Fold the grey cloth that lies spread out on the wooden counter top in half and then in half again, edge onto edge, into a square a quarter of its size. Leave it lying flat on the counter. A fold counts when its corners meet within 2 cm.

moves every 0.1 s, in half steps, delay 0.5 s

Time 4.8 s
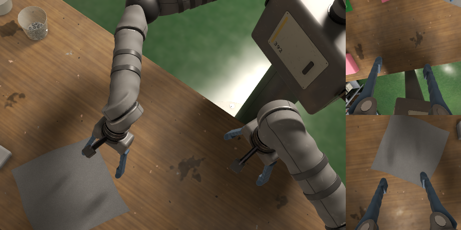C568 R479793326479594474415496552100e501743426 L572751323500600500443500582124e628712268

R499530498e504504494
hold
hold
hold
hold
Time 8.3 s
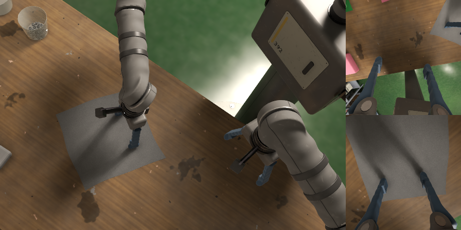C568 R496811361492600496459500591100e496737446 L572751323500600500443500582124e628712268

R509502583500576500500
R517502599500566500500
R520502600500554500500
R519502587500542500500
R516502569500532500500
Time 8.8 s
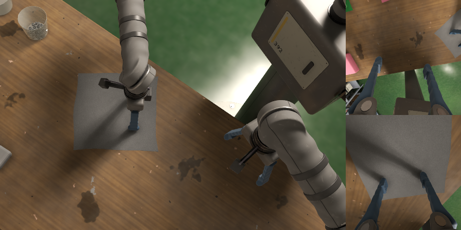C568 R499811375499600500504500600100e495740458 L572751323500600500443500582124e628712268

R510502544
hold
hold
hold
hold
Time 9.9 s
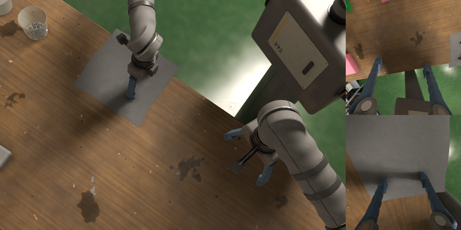C568 R503811399500600500555500584100e500743482 L572751323500600500443500582124e628712268

R550468563421472481500
R549468560422472480500
R544468558425476481500
R537470556428478484500
R532480556429480491500e577456548
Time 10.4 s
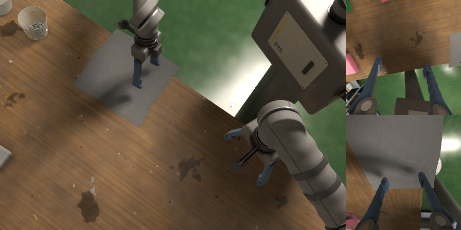C568 R508803405507597478548516586081e509741503 L571751323500600500443500582124e628712268

R529496555429482497500e557480533
R529516553431486507500
R525540548434494519500
R520562544439500530500
R514570522445504534500
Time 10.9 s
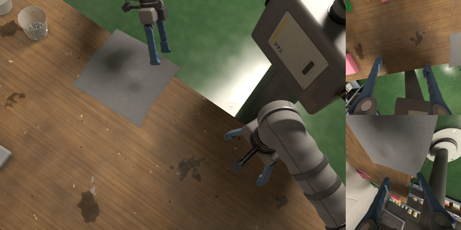C568 R519797418528570435537555575080e535726532 L572751323500600500443500582124e628712268

R507566495454506535500
R498548464468508526500
R494526444483508516500
R491510441
R491500447499504503500
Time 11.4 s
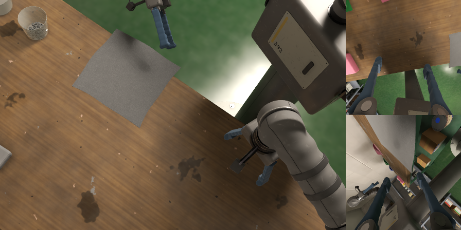C568 R525801429532534412527586543080e543725537 L572751323500600500443500582124e628712268

R494498464
hold
hold
hold
R500500500502500499460
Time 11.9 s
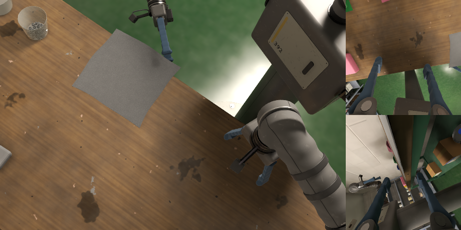C568 R525810424524518405514597521080e534734531 L572751323500600500443500582124e628712268

R500500500500500500460
R500500500500500500460
R500500500500500500460
R500500500500500500460
R500500500500500500460
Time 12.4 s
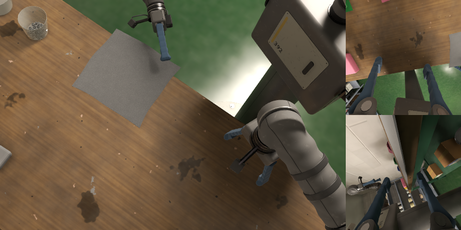C568 R524810418523518404513597521080e532735530 L572751323500600500443500582124e628712268

hold
hold
hold
hold
hold
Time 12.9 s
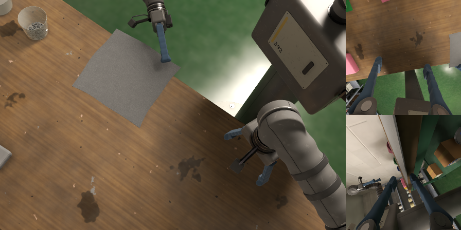C568 R524810418523518404513597521040e532735530 L572751323500600500443500582124e628712268

R499496498509500496500
R497488493520500490500
R495478487534500482500
R490470482543500473500
R490464480550500470500
R487462479552500469500
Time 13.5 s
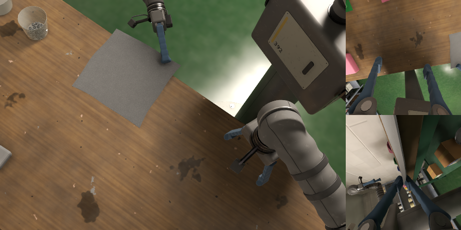C568 R524810418523518404513597521002e532735530 L572751323500600500443500582124e628712268

R487460479552500469500
R484458478555500466500
R482454473561500464500
R478450468566502461500
R475448465568502461500
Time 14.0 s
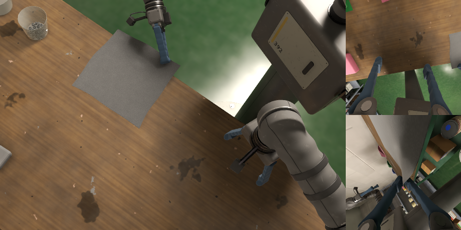C568 R523806416526533409523589539002e536731532 L572751323500600500443500582124e628712268

R473450461568502461500
R472452460568502461500
R473458455568500461500
R472462453566500461500
R471474445566500460500
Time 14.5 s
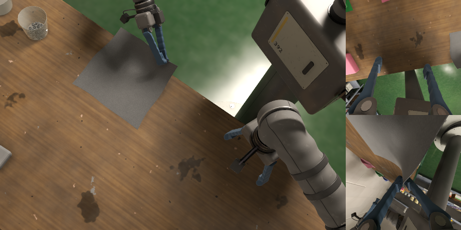C568 R520796410539561431541555572002e529732527 L572751323500600500443500582124e628712268

R466488438566500460500
R466502440561500464500
R469508448550498470500
R481508465534500482500
hold
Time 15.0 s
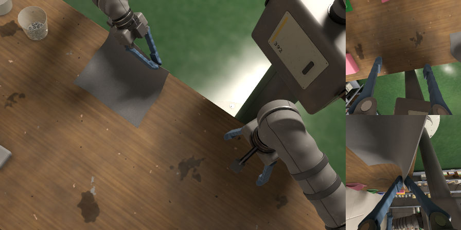C568 R514787403556573461550507586002e508736502 L572751323500600500443500582124e628712268

R497502493506500498500
hold
hold
hold
hold
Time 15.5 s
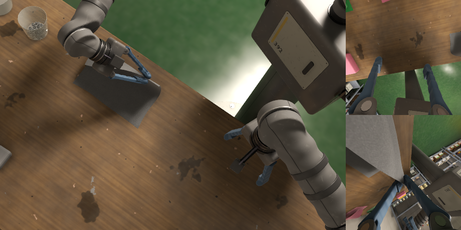C568 R507786390575566493545456578002e496735469 L572751323500600500443500582124e628712268

hold
hold
hold
hold
hold
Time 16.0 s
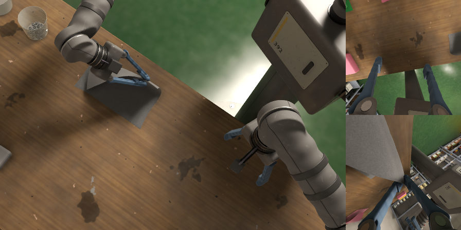C568 R507786389576565495545454577002e495735466 L572751323500600500443500582124e628712268

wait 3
R494514485504502498500
R488530466507504495500
R480550448510506494500
R475560441510506494500
R477560449509504496500
R479552461507502497540
R484542472506500498540
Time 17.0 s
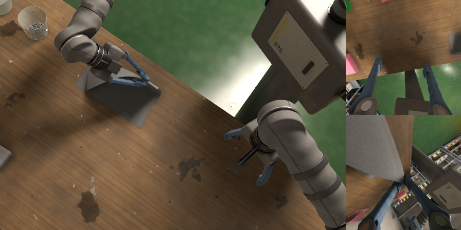C568 R507786389576565495545454576002e495735466 L572751323500600500443500582124e628712268

R488530481504500498540
R493520488503500501540
R498508494501500502540
R499502498499500503537
R500500500
